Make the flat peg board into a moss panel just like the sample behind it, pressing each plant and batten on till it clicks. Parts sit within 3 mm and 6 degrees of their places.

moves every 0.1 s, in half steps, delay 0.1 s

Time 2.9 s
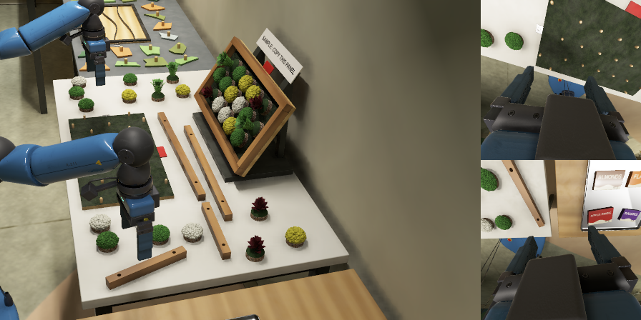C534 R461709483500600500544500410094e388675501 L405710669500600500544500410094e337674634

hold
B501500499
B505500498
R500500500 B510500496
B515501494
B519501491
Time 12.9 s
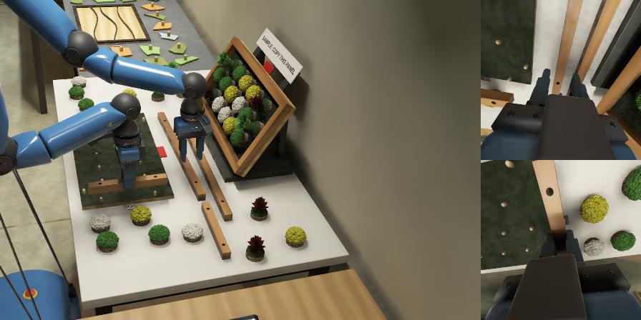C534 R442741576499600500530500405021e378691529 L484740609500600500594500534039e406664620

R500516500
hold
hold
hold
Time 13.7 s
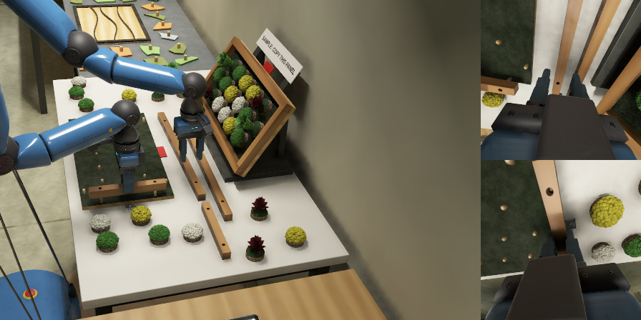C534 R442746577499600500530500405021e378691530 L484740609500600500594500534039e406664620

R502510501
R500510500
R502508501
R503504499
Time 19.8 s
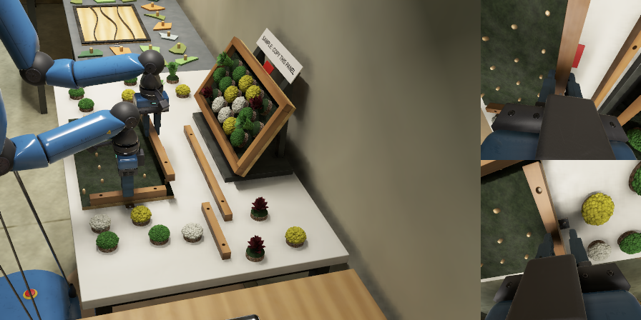C534 R441744569500600500520500402036e373691527 L449737635500600499595500533022e368687631

R486496409500532500536 L402494477
R487502407500532500500 L397498477
R487504407498532499500 L398500480500502500500
R489504408498530499500 L402502481
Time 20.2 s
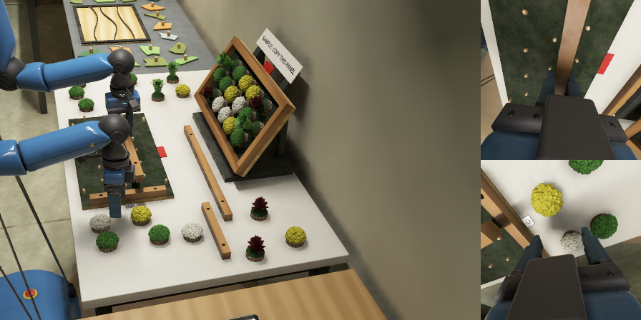C534 R439743549500600501496501400072e363691523 L427736630501600499595500531022e347691630

R489504412497528501500 L401504479
R491502430497524501500 L401506479
R494500450498516499500 L404510478499502502500
R496500473498508499500 L419522481
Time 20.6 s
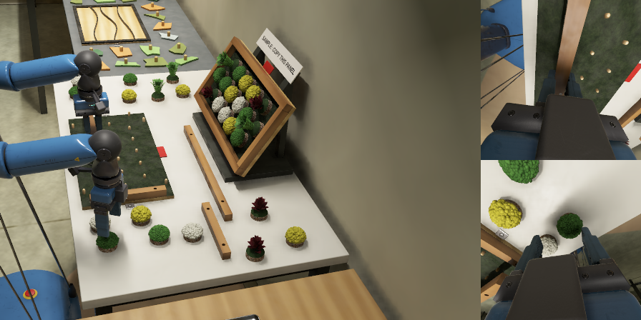C534 R437743534500600501479501402072e357690526 L405738626500600499595500531022e325690631

L442534488
L470536495
L491530496
L501516498
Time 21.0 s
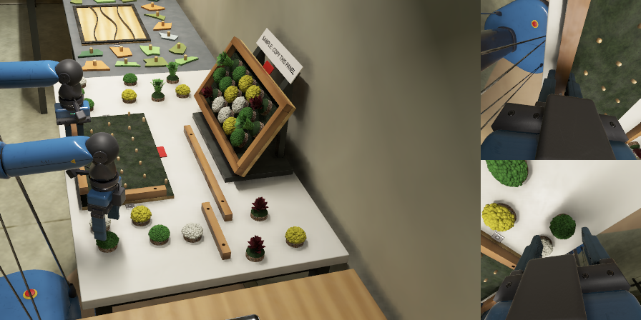C534 R437743533500600500478500402072e357690526 L397745624500600499595500530022e317688633

hold
hold
L498498499
hold
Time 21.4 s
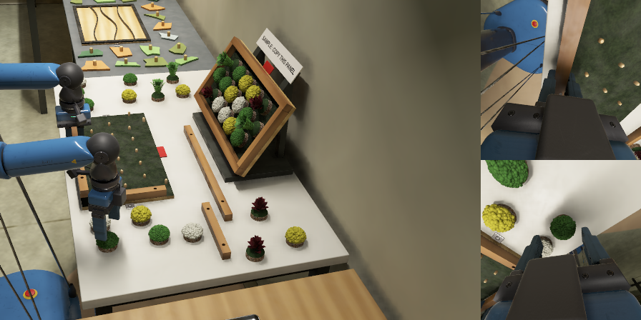C534 R437744533500600500478500402072e357690526 L397746624500600499595501530022e317688633

L501502498
L501506498
L501510498
L501510498
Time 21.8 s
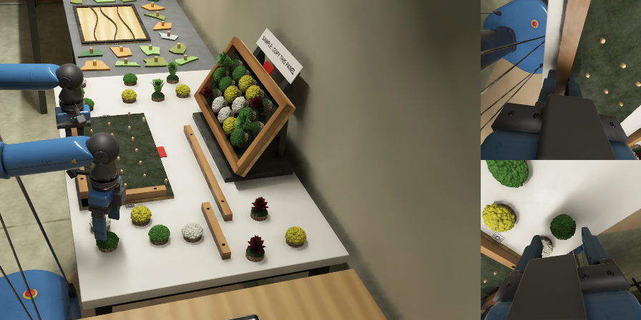C534 R437744533500600500478500402072e357690526 L397747623500600499595501530022e317688633

L503508499
L504504501
L504504501
L502506501
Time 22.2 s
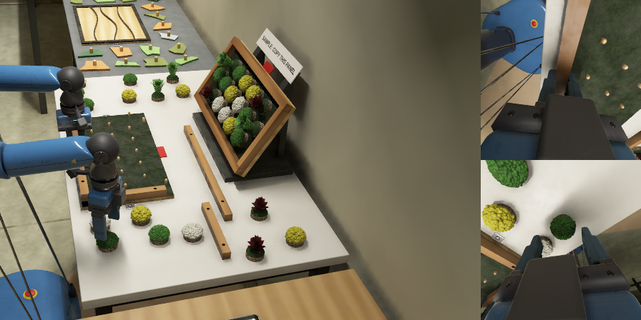C534 R437743533500600500478500402072e357690526 L398749623500600499595501530022e318688633

L500506500
L499504502
L501504498500500500500
L502504494
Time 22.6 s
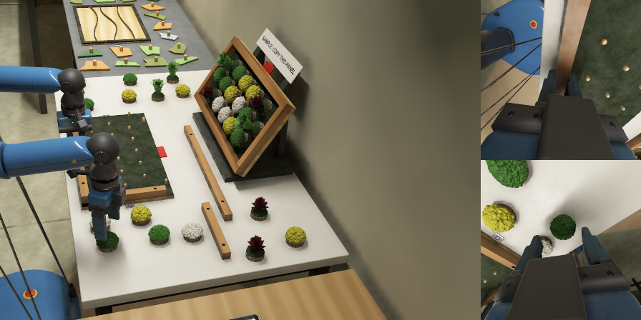C534 R437744533500600500478500402072e357690526 L398750623500600500595500530022e318688633

L500502496
L497500497
L499500497
L501500498
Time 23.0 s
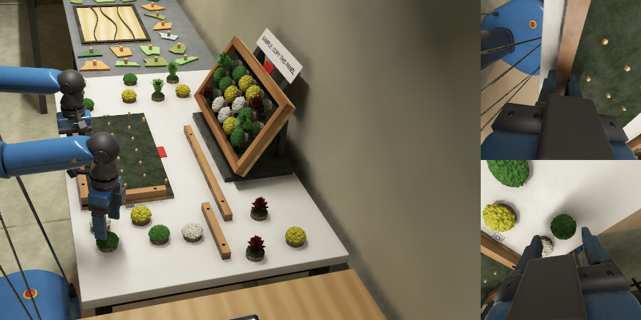C534 R437744533500600500478500402072e357690526 L398751623500600500595500530022e318688633

hold
L501500498
hold
hold
R499526497 L499504497
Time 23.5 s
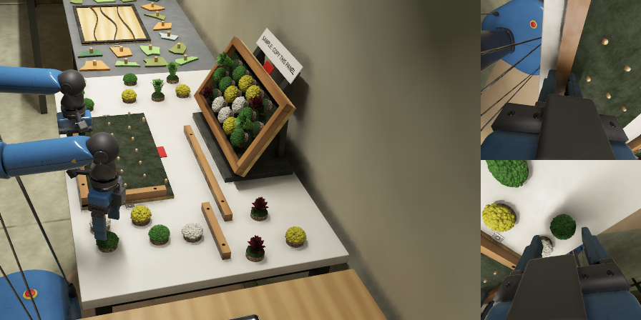C534 R437743533500600500478500402072e357690526 L398751623500600500595500530022e318688633

R496552494 L499510497
R498552495 L499514497
R501538498500500500489 L499514497
R501524498 L499510497
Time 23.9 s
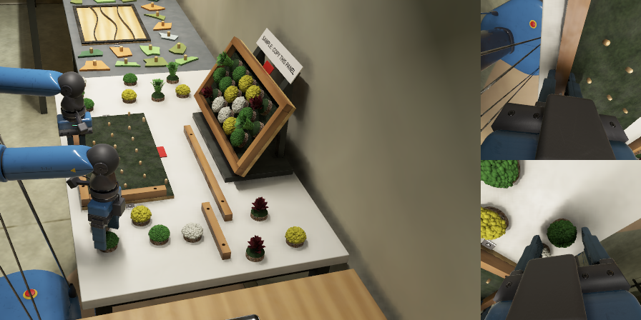C534 R436753532499600500478500402072e357690526 L398753624500600500595500530022e318688633

R501512498 L499512497
R501506498
hold
hold
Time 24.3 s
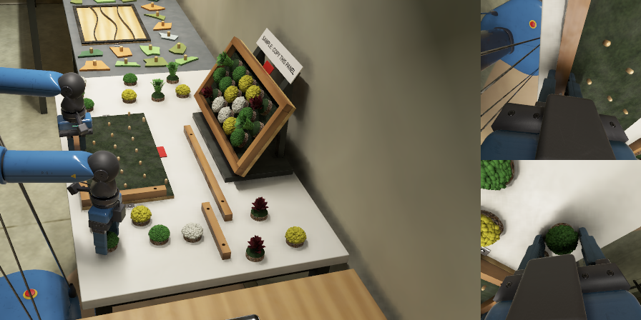C534 R436756532500600500478500402061e357690526 L398753624500600500595500530022e319688633

R500498500500500500478
hold
hold
hold
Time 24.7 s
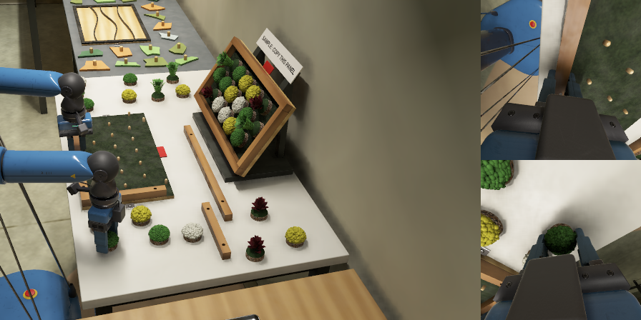C534 R436755532500600500478500402052e357690526 L398753624500600500595500530022e319688633

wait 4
R503500499
hold
hold
R502500501
hold
R502496501 L500512496500500500514
R499472504 L499508497500500500510
R495446513500496500500 L499504497
R489436539500490500500 L499502497
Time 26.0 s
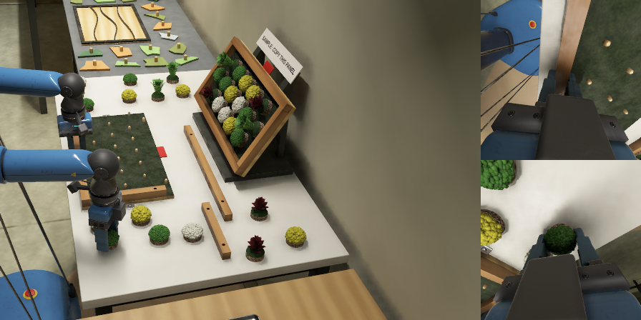C534 R436751533500600500479500402052e356690526 L398753623500600500595500530028e318688633

R484438564502484501500
R480450580502480501500
R481466581501482503500
R489484551501488503500 L500500500
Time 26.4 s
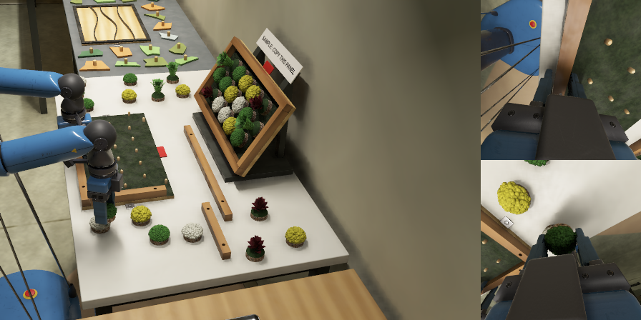C534 R432739547500600500491500400052e358690521 L398753623500600500595500530032e318688633

hold
hold
hold
R491498533500494500500 L498468506500502500500
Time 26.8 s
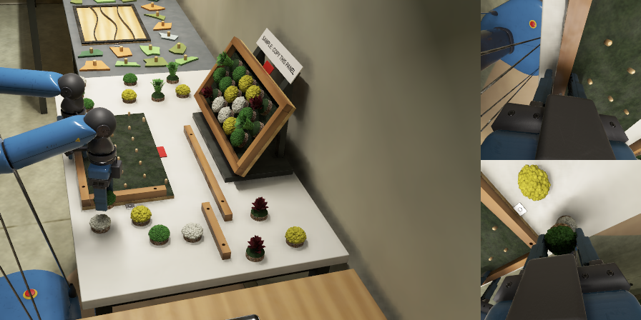C534 R432738551499600500494500400052e358690521 L398753623500600500595500530032e318688633

R482498568500484500500 L496436516500504500500
R476498589500478500500 L494426538500510500500
R473498601500476500500 L491430563499516502540
R471496607500474500500 L491442584499522502500
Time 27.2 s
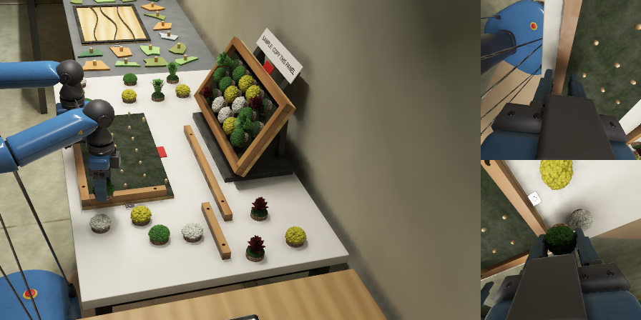C534 R428737566500600500506500400052e365691520 L397740629500600500597500524032e317688629

R472498605502474501500 L489456599500526500500
R476512600502476501500 L487470606502528501500
R480528589502478501500 L481482609502530501500
R488540558502486501500 L476492606502530501500
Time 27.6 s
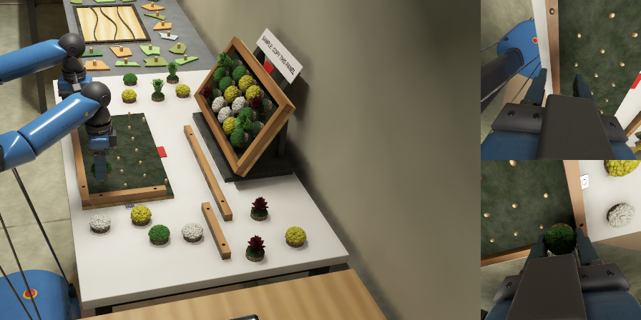C534 R422739588500600499525499403052e374691527 L394732650500600499600500505064e322689621

R494546526502494501500 L468500604502530501500
R499540508 L461500601502532501500
R499530502 L453498600504532501500
R500520500 L445498597504532501500
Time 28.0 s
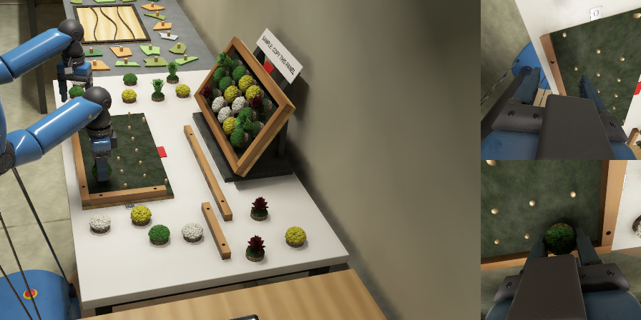C534 R421748594500600500529500404052e375691528 L387731673500600499598500482072e331690619

R500514500 L436500593502532501500
R500510500 L428500590502530501500
R499508502 L421502587501530503500
L417502586501530503500
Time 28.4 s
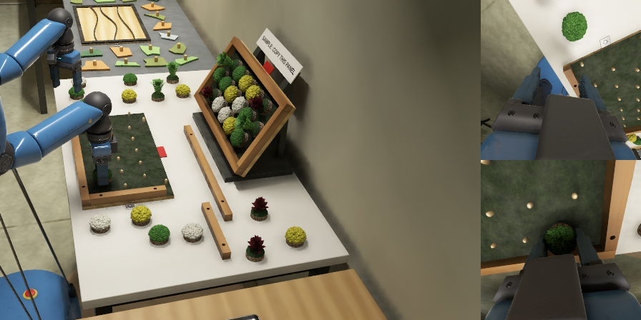C534 R421750594500600500529500404052e375691528 L373731692501600499591499459072e339691624

L415502585502530501500
L416502579502530501500
L420502568501528503500
L435502552501522503500
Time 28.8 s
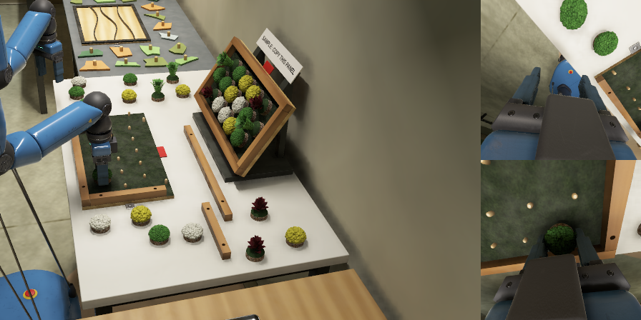C534 R421750594500600500529500404052e375691528 L355731709501600500580499440072e342691634

L451502537501516503500
L475500520
L493500508
hold
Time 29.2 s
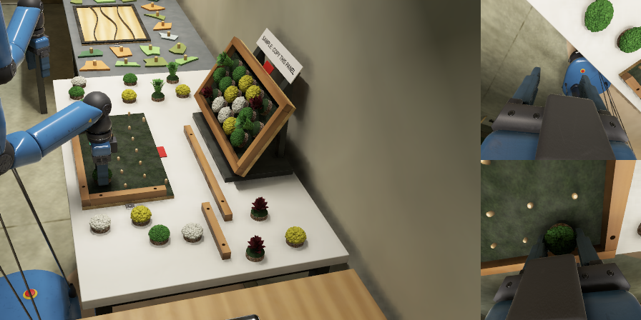C534 R421750594500600500529500404052e375691528 L346731716500600500574500433072e342691639

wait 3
L502500501
L504500501
hold
hold
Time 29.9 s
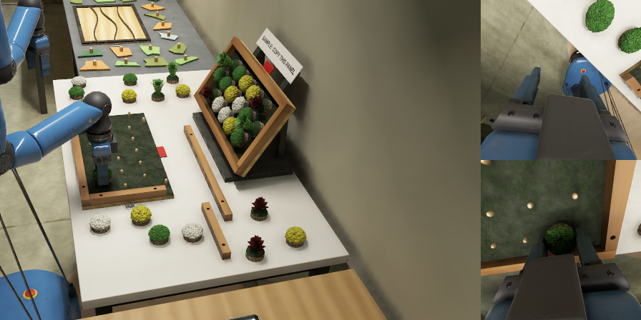C534 R421750594500600500529500404052e375691528 L346731716500600500574500433072e342691639

hold
R500500500
R497492501
R497490501
L500500500
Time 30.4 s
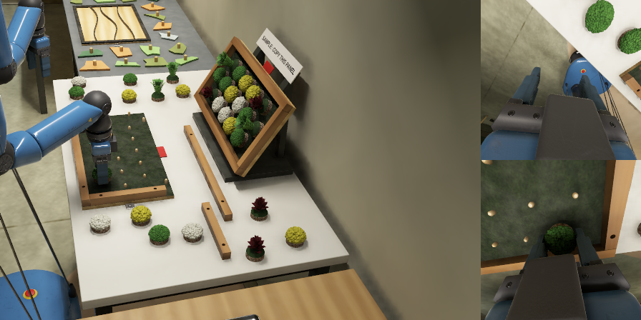C534 R421749594500600500529500404052e375692528 L346732716500600500574500433072e342691639

hold
R499498502
R499498504
R499500502
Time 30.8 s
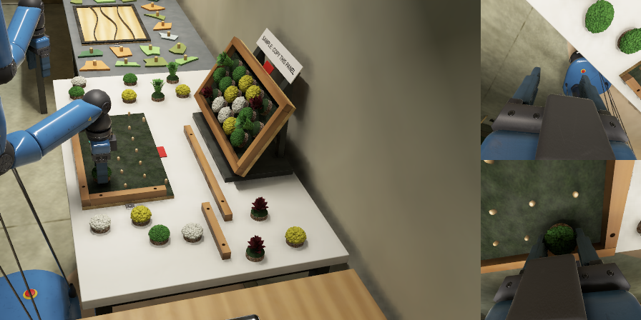C534 R421748594500600500529500404052e375691528 L346732716500600500574500433072e342691639

R500504500
R500508500
R500510500
R500508500
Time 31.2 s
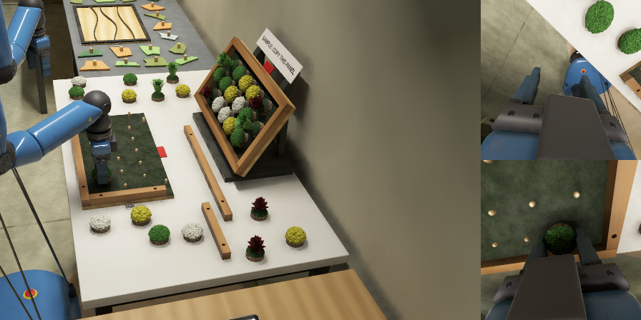C534 R421750595500600500529500404052e375691528 L346732716500600500574500433072e342691639

R500506500
R500504500
R500502500
hold
